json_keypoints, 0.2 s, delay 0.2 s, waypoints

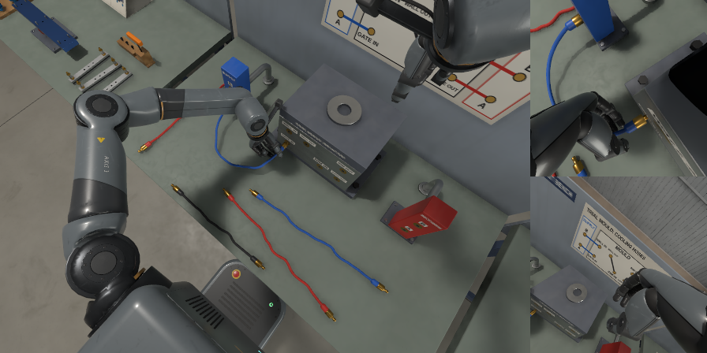R 592 6 552, 0 0 -100, 100 0 0, 30, tips 17 24 124, 26 70 125, 6 70 125, -13 40 67. L 571 215 63, 9 -71 -70, -2 -70 71, 20, tips 16 -28 124, 25 -65 125, 6 -65 125, -13 -40 66. Base. Camera 250 6 871, 27 21 -94, 63 -78 0
{"right": {"points": [592.3, 5.7, 672.2, 567.2, 5.8, 552.2, 617.1, 5.7, 552.2], "thumb": [16.6, 23.7, 123.7], "index": [25.6, 70.2, 124.8], "middle": [5.6, 70.1, 124.6], "ring": [-13.1, 40.1, 66.8]}, "left": {"points": [560.1, 300.4, 147.3, 571.0, 201.2, 77.6, 571.6, 229.4, 49.1], "thumb": [16.2, -28.4, 123.7], "index": [25.1, -65.1, 125.1], "middle": [5.6, -64.9, 124.9], "ring": [-13.1, -40.1, 66.4]}, "base": [0.0, 0.0, 0.000]}

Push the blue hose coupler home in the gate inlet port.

{"right": {"points": [591.3, 5.0, 673.0, 566.1, 5.1, 553.1, 616.3, 5.1, 553.0], "thumb": [16.6, 23.4, 123.7], "index": [25.3, 70.4, 124.8], "middle": [5.6, 70.3, 124.7], "ring": [-13.0, 40.0, 67.0]}, "left": {"points": [559.7, 300.3, 147.9, 570.7, 205.5, 73.8, 571.1, 225.1, 54.1], "thumb": [17.2, -34.4, 123.7], "index": [24.1, -58.0, 125.1], "middle": [5.6, -58.9, 124.9], "ring": [-13.5, -40.4, 65.0]}, "base": [-0.1, 0.0, 0.001]}
